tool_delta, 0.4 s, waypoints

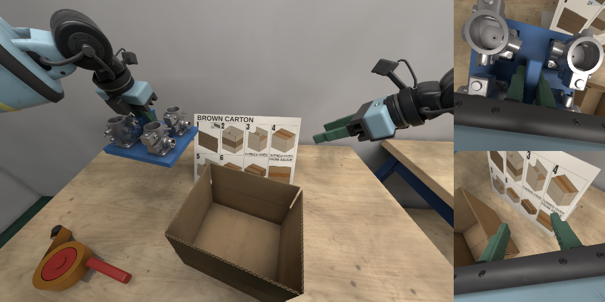R 250 219 321, -50 71 49, 70 1 71, 64. L -220 224 380, 9 94 34, 96 0 -27, 16. Base. Head 0 41. Camera 1335, 0 66 75, 100 0 0

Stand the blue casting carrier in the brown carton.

R499500499 L500500496500500500484 B488488509 E503500
